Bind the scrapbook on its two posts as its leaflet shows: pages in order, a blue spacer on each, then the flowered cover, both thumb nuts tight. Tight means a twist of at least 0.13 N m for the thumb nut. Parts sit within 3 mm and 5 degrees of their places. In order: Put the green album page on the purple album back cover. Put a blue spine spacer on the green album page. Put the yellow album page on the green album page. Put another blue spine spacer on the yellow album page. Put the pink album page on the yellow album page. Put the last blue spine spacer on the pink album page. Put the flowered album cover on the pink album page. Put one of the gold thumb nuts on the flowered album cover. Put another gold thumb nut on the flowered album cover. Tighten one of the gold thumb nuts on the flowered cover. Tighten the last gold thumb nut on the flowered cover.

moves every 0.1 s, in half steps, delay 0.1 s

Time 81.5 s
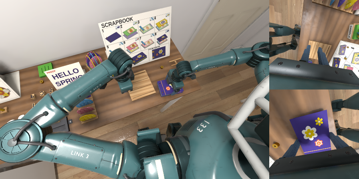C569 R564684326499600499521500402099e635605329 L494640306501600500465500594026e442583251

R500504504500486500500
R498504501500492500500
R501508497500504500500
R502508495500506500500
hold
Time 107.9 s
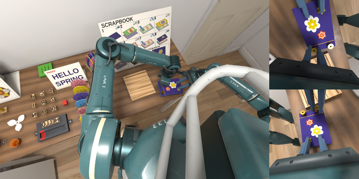C569 R576681327438578489482499598028e654630272 L550679330500600499467499406018e479599325

L497510504
L503512501
L502512499
hold
hold
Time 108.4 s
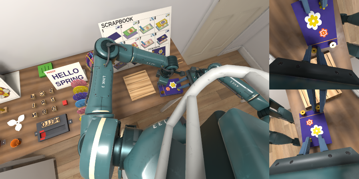C569 R576681327438578489482499598028e654630272 L548681331500600499467499406018e478600325

L500500500
L499494498
L502496499
L503502501
L502510504
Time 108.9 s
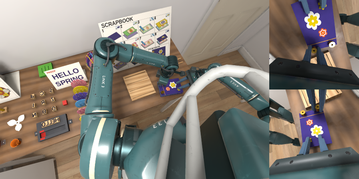C569 R576681327438578489482499598028e654630272 L548680331500600499467499406018e478599325

L500512504
L499508503
hold
hold
L499502503500548500500
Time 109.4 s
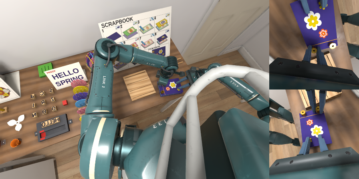C569 R576681327438578489482499598028e654630272 L548682331500600499467499406018e479601325

L501502502500596500500e500500500
L501502502502612499500
L501502502502614499500
L501502502500616500500
L501502502500614500500
